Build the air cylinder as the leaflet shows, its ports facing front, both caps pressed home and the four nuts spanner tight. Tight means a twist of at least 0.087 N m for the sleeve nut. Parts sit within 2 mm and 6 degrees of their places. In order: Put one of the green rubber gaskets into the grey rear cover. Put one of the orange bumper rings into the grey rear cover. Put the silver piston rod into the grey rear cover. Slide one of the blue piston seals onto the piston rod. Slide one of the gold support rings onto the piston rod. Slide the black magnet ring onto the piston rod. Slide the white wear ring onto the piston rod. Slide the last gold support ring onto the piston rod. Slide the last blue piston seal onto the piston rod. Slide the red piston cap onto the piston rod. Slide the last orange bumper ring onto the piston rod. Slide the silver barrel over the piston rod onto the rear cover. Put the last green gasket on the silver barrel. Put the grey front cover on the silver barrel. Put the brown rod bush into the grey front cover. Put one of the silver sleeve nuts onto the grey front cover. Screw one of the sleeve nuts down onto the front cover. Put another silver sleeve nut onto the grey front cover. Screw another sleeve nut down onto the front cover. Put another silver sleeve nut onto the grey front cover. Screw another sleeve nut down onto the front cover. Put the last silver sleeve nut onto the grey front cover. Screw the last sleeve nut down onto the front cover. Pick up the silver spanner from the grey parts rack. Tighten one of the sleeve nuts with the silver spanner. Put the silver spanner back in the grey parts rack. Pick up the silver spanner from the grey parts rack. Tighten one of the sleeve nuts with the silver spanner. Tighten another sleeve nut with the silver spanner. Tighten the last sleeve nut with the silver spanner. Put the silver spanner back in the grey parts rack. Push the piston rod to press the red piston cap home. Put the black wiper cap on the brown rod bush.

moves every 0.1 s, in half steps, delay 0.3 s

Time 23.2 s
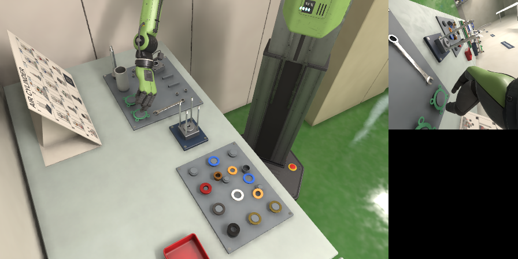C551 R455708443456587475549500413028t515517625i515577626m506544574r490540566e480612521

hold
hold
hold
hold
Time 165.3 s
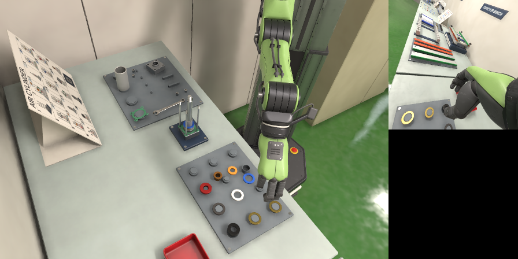C551 R550669340500600501489501401047t515516624i524578625m506578625r490541566e560629436

R501546499e501546501
R501556499e500548503
R500558500e500548503
R500550500e500548503
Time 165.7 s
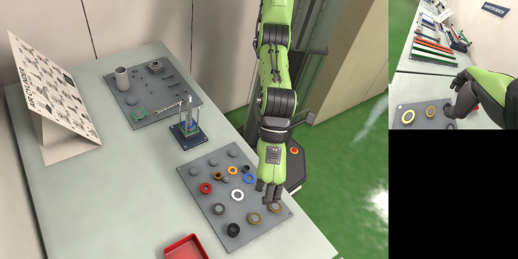C551 R550676340500600501489501401047t515516624i524578625m506578625r490541566e560636436

R500546500e500546503
R500542500e501544501
R500542500e501544501
R500542500e501544501
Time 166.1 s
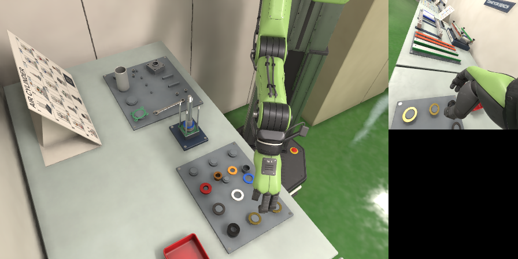C551 R550687340500600501489501401047t515516624i524578625m506578625r490541566e560646436

R500544500e501544501
R500544500e501544501
R500544500e501544501
R500542500e500544500
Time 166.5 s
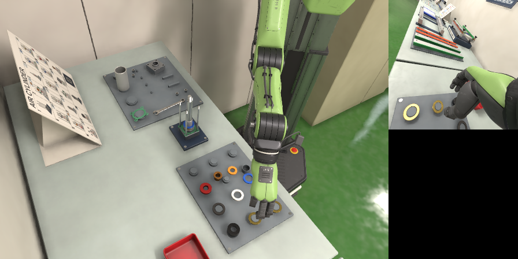C551 R550697340500600501489501401047t515516624i524578625m506578625r490541566e560655436

R500542500e500544500
R500544500e501544501
R500542500e501544501
R500542500e501544501
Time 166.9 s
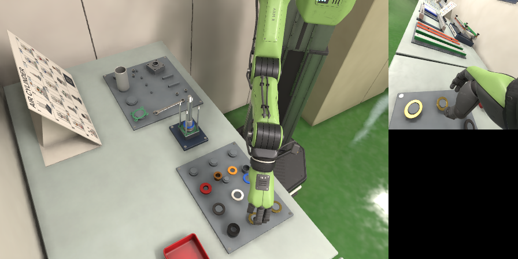C551 R550706340500600501489501401047t515516624i524578625m506578625r490541566e560665436

R500538500e500544500
R501528499e500540500
R501516499e500526500
hold
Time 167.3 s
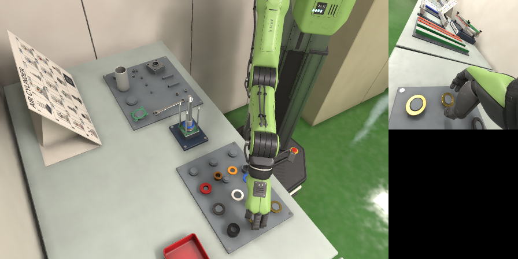C551 R550714340500600501489501401047t515516624i524578625m506578625r490541566e560672436

hold
Rt500504500i500498500m500497500
Rt500506500i500495500m500495500
Rt500506500m500495500
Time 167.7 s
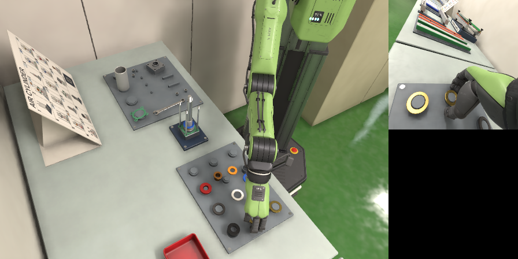C551 R550718340500600500489500401047t515516624i524578625m506578625r490541566e560677436

Rt500505500i500495500m500495500
Rt500504500i500495500m500495500
Ri499499500m500498500
Rm500499499r500500498
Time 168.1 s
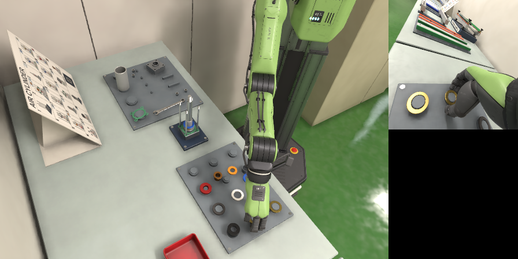C551 R550718340500600500489500401037t515521624i524573625m506573625r490541566e560677436

Rr500500497
Rt500504499i500497500m500497499
Rr500500498
hold
hold
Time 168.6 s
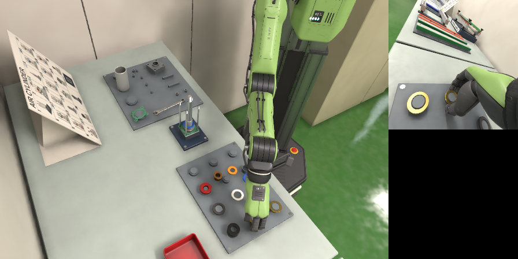C551 R550718340500600501489501401034t515523625i523572625m506572625r490541563e560677436

R500496500
R500486500e500486503
R500474500e500474503
R500462500e500464503
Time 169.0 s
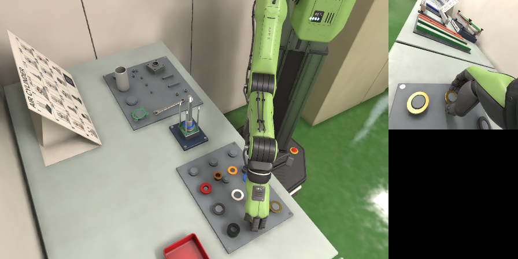C551 R550718340500600501489501401033t515523624i524571626m506572625r490541562e560677436

R500454503e501462501
R500450500e500458500
R500454500e500458500
R500456500e500458500
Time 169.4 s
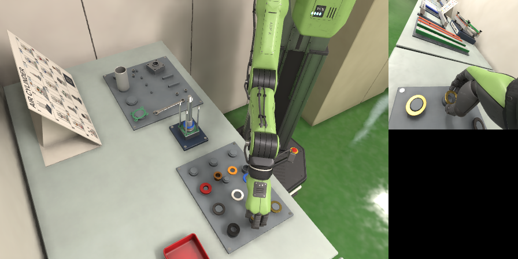C551 R550710340500600501489501401033t515523624i524571626m506571625r490541562e560671436

R500460500e501460501
R500460500e500460500
R500462500e501460501
R500458500e501460501
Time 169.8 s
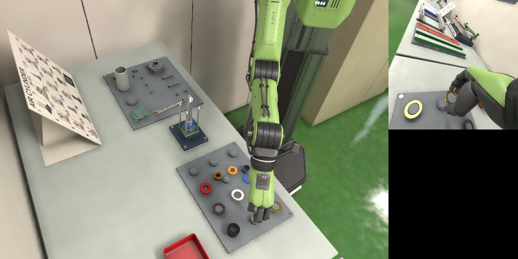C551 R550701340500600501489501401033t515523624i524571626m506571625r490541562e560662436

R500460500e501460501
R500462500e501460501
R500460500e501460501
R500460500e501460501
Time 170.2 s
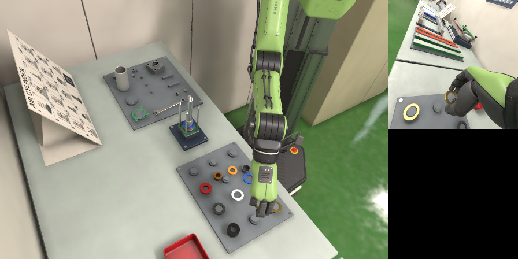C551 R550692340500600501489501401033t515523624i524571626m506571625r490541562e560653436

R501460499e501460501
R501460499e501460501
R500460500e501460501
R501460501e500460503
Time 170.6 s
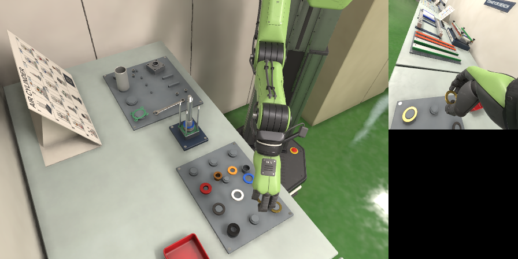C551 R550684340500600501489501401033t515523624i524571626m506571625r490541562e560645436

R501460501e500460503
R500460500e501460501
R500464500e500460500
R500470500e500460503
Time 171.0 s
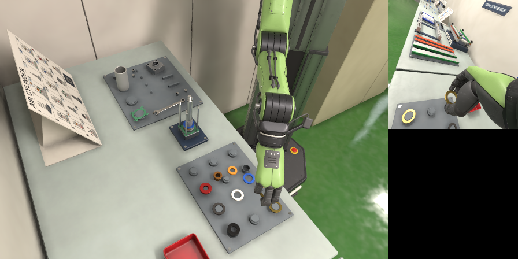C551 R550676340500600500489501401033t515523624i524571626m506571625r490541562e560636436

R500482500e500472503
R500494500e500488503
hold
hold
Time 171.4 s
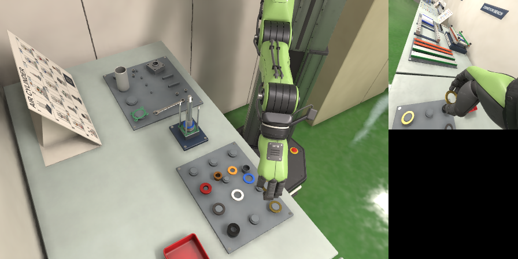C551 R550669340500600500489500401033t515523624i524571626m506571625r490541562e560629436

R492496512499504499500
R484496526499508499500
R473498545500512497500
R465496557500516497500
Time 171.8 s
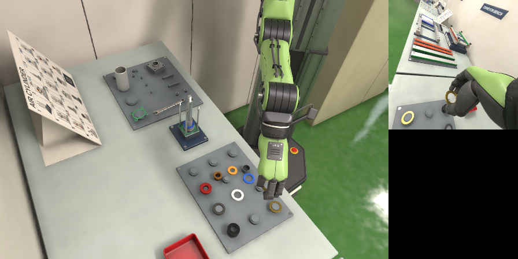C551 R550669341500600500488500401033t515523624i524571626m506571625r490541562e560629437

R457496569500520497500
R457498575500522497500
R453500576500522500500
R452500575501520501500
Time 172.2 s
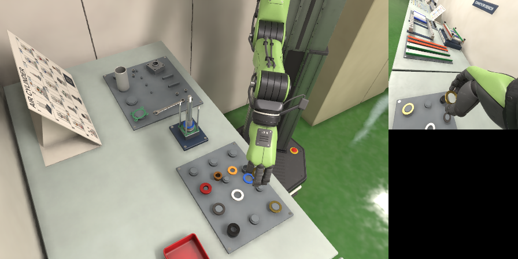C551 R543669352502600499477500403033t515523624i524571626m506571625r490541562e557637447

R452498575501522501500
R453498573500524500500
R453500576500526500500
R453500576503526500500
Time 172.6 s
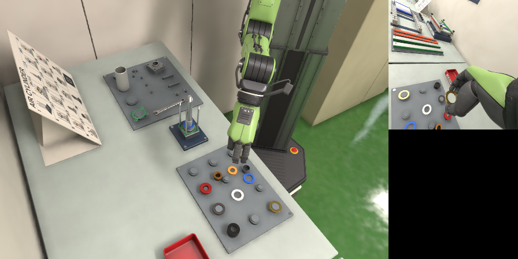C551 R533669368502600499462500408033t515523624i524571626m506571625r490541562e550643460

R453500576503526500500
R453500573500528500500
R453500573500530500500
R453500573501530501500
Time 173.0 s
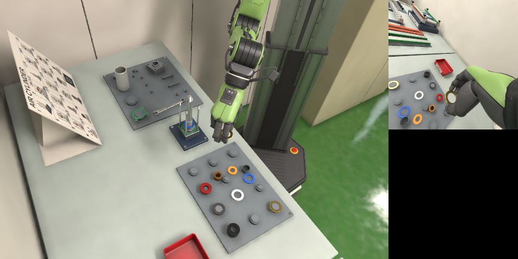C551 R524669384502600499445500416033t515523624i524571626m506571625r490541562e542645474

R454502572501532501500
R457502569500532500500
R460502566500532500500
R462502563503532500500
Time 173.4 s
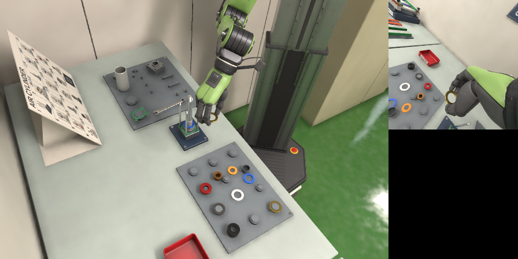C551 R514669399501600498428500431033t515523624i524571626m506571625r490541562e532644488

R468502557501534499500
R469502553501534499500
R471502547501530501500
R475500540501526501500
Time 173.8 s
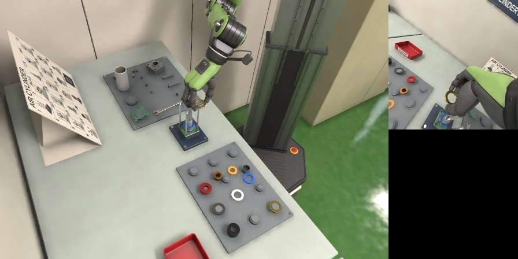C551 R507669412502600498414500450033t515523624i524571626m506571625r490541562e524640498

R480500531500522500500
R487500521500516500500
R492502512
R497500503501502501500
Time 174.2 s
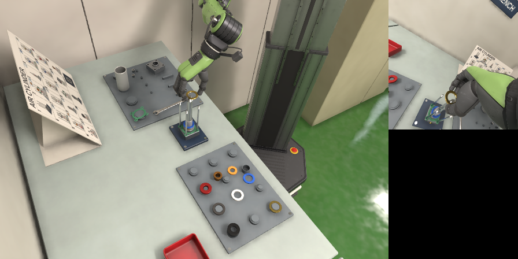C551 R502670420501600498406500466033t515523624i524571626m506571625r490541562e520637502

hold
hold
R500500500
hold
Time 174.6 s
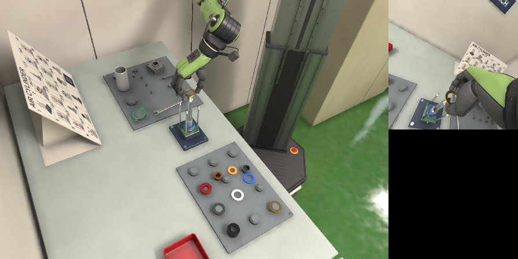C551 R500670422501600498404500471033t515523624i524571626m506571625r490541562e519636504

R500502500500498500500
R501508501500496500500
R501518501500490500500
R503528500500484500500
R501536499500482500500
R500542500500482500500
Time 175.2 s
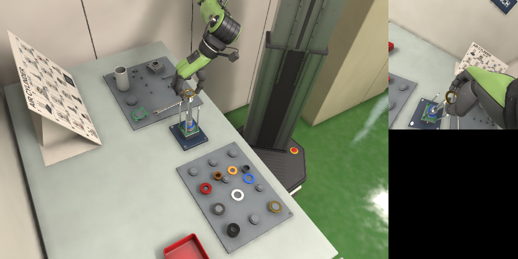C551 R500672422500600498405500468033t515523624i524571626m506571625r490541562e519636505

R501544499500482500500
R501542499500482500500
R501536499497486500500
R500526500497490500500
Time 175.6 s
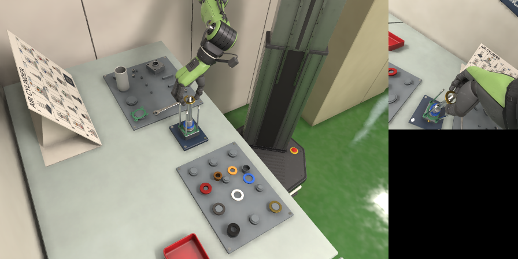C551 R500680422500600499410500456033t515523624i524571626m506571625r490541562e521636509

R499516501500494500500
R500506500
hold
hold
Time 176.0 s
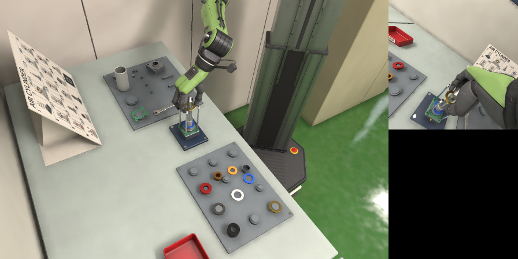C551 R500686422500600498414499448033t515523624i524571626m506571625r490541562e522637511

hold
Rt500502500i500499500m500499500
R500500500t499500500i500499500m500499500
Rt500498500i500502500m500502500
Rt500497500i500503500m500503500
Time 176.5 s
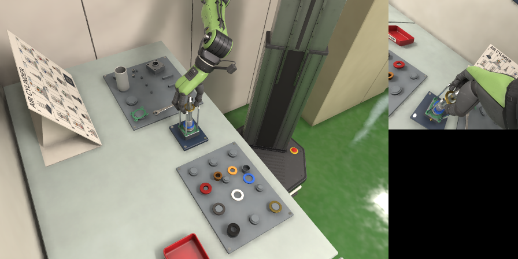C551 R500686422501600498414500448034t515522624i524571626m506571625r490541562e522637511

Ri500503500
Ri500503500m500501500r500500501
Ri500501500r500500503
hold
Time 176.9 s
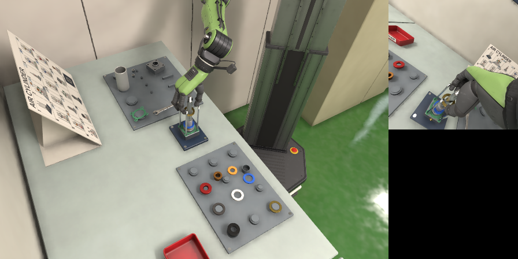C551 R500686422501600498414500448039t515520624i524573626m506574625r490541562e522637511

Rr500500502
Rr500500501
Rr500500501
hold
hold
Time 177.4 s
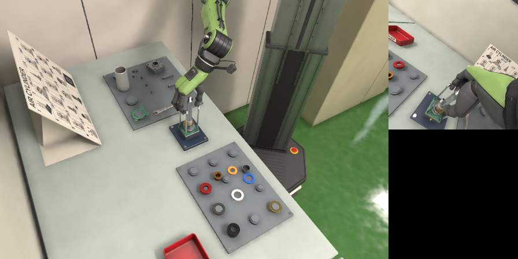C551 R500686422501600498414500448040t515519625i524574626m506574625r490541566e522637511

R500486500500504500500
R501472501500510500500
R500452500500518500500
R500440500500524500500t500497500i500503500m500504500
R504432493501520501500t500496500i500504500
R506434481504512501500
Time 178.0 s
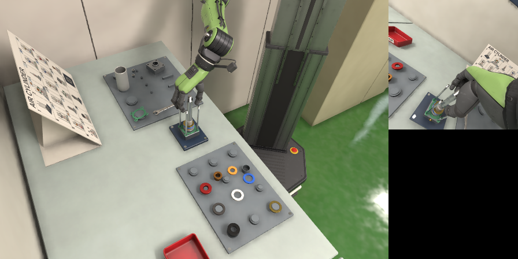C551 R501683422501600498412499453040t515519625i524574626m506574625r490541566e521636509

R511454461504494501500
R517478442501478501500
R520496432500468500500
R523504432500466500500
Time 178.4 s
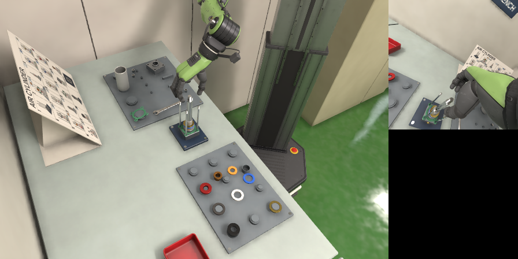C551 R501669420500600499407499463047t515516625i524578626m506578625r490541566e520637501

R525504431500466500500
R526502426500468500500
R527500422500472500500
R527500422500474500500
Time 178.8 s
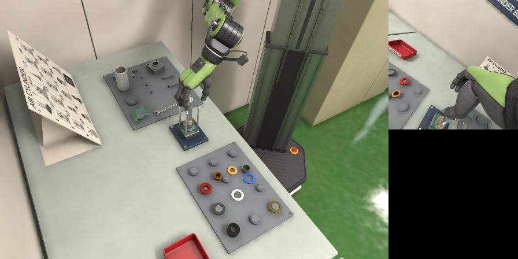C551 R505668406500600500418500443048t515515625i524578626m506578625r490541566e526641490

R527498422500474500500
R527498422497476500500
R526500424497478500500
R524502425500478500500
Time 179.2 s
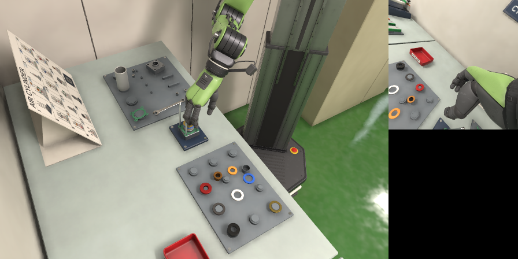C551 R510668392500600500429500429048t515515625i524578626m506578625r490541566e532643480

R524500422500478500500
R525500421500480500500
R524500422497482500500
R524500425497482500500
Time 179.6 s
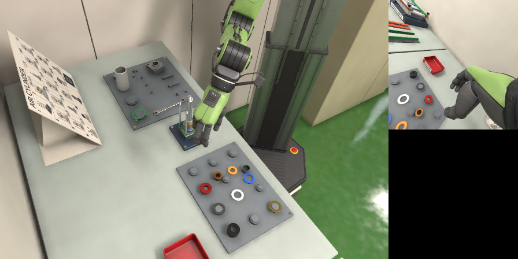C551 R515668376500600500442500418048t515515625i524578626m506578625r490541566e538642466

R523500429499484501500
R522500434500486500500
R517502448500490500500
R514502464500492500500
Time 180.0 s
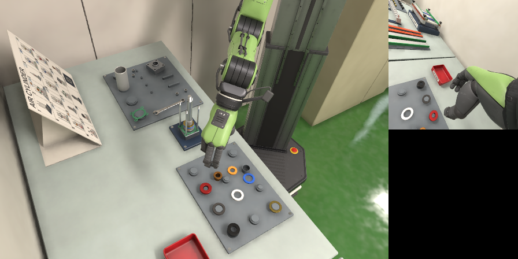C551 R521669358500600500456500410048t515515625i524578626m506578625r490541566e545635449

R506502481
hold
hold
hold
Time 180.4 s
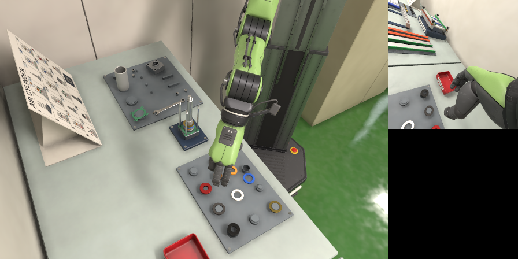C551 R524669348500600501462501407048t515515625i524578626m506578625r490541566e546630441

hold
R500506500
R500516500e500518503
R501528501e500532503
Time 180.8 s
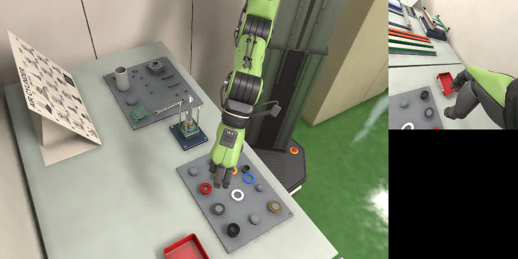C551 R524669348500600500462500407048t515515625i524578626m506578625r490541566e546630441

R500538500e500542503
R500546500e500544503
R500556500e500546503
R500552500e500546503
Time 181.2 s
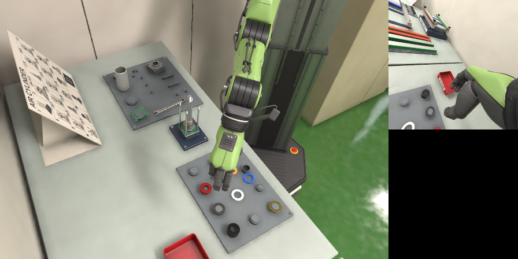C551 R524675348500600500462500407048t515515625i524578626m506578625r490541566e546636442

R501546499e501546501
R501542499e500546500
R500544500e501546501
R500544500e500546503
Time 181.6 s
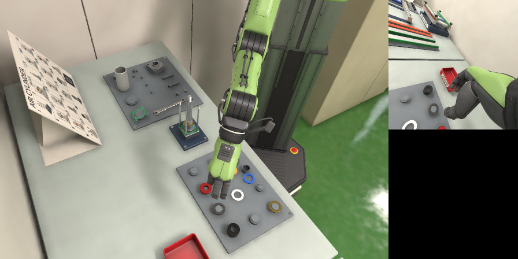C551 R524686348500600500462500407048t515515625i524578626m506578625r490541566e547645442

R500544500e500546503
R500544500e500546503
R500546500e500546503
R500546500e500546503
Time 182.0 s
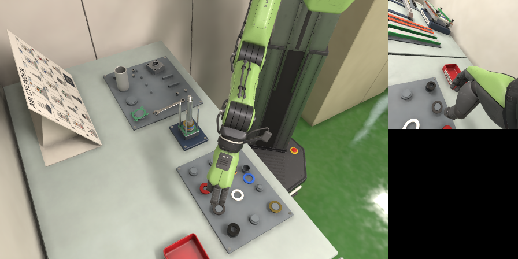C551 R524695348500600500462500407048t515515625i524578626m506578625r490541566e547655442

R500546500e501546501
R500544500e501546501
R500544500e501546501
R500544500e501546501
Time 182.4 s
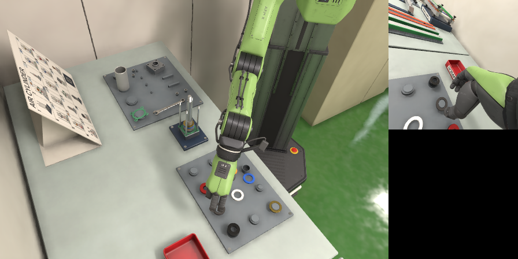C551 R524705348500600500462500407048t515515625i524578626m506578625r490541566e546664442

R500544500e501546501
R500538500e500544500
R501526499e500538500
R501512499
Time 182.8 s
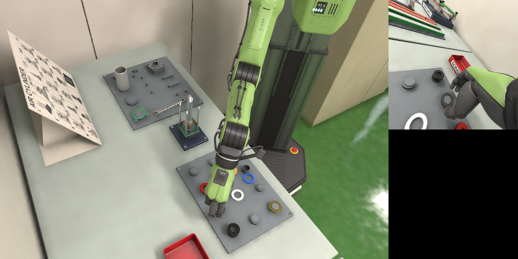C551 R524714348500600500462500407048t515515625i524578626m506578625r490541566e546674442

hold
hold
hold
hold
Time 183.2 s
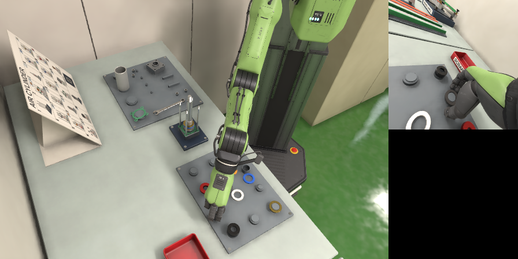C551 R524717347500600500462500407048t515515625i524578626m506578625r490541566e546679441

Rt500506500i500495500m500496500
Ri500494500m500495500
Rt500506500i500494500m500495500
Rt500505500i500495500m500495500
Rt500502500i500497500m500499500
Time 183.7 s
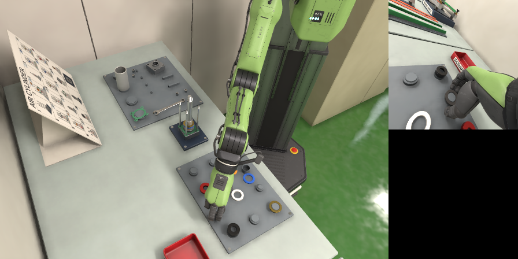C551 R524718348500600500462500407040t515520625i524574626m506575625r490541566e546679441

Rt501502499i500497499m500499499r500500498
Rr500500497
Rt501504499i499496499m500497499
Rt500504500m500497500r500500498
hold
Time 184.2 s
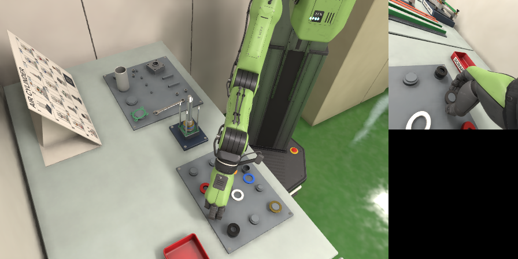C551 R524718347500600500462500407034t515522624i524571626m506572625r490541565e546679441

Rm500498500
hold
R501494501
R501484501e500486503
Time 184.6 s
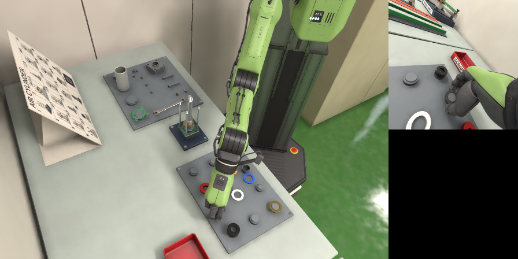C551 R524718347500600500462500407034t515523624i524571625m506571625r490541562e546679441

R500472500e500472503
R500460500e500462503
R500452500e499460501
R500448500e499458501
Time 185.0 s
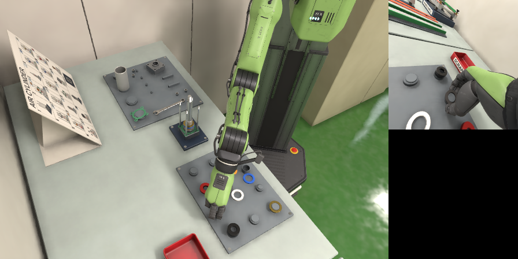C551 R524715348500600500462500407034t515523625i524571625m506571625r490541562e546676441

R500454500e499458501
R500458500e500458503
R500460500e500458503
R500458500e499458501
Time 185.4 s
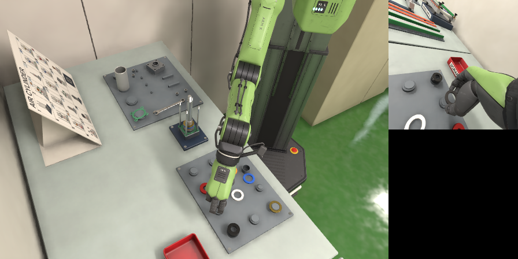C551 R524705348500600500462500407034t515522625i524571625m506571625r490541562e546667441

R500460500e500460503
R500460500e500460503
R500460500e500460503
R500460500e500460503
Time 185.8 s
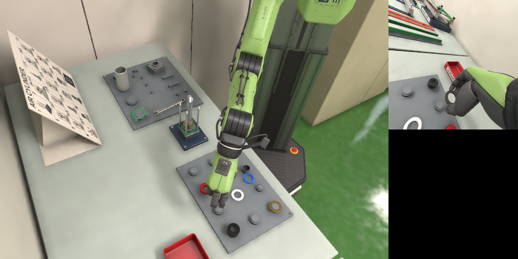C551 R524697348500600500462500407034t515522625i524571625m506571625r490541562e546659441

R500458500e500460500
R500460500e501460501
R500460500e501460501
R500462500e500460503
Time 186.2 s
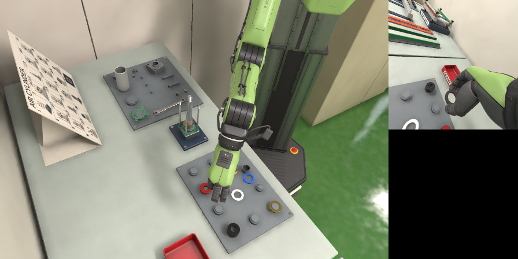C551 R524688348500600500462500407034t515522625i524571625m506571625r490541562e546650441

R500460500e501460501
R500458500e501460501
R500458500e501460501
R500460500e501460501
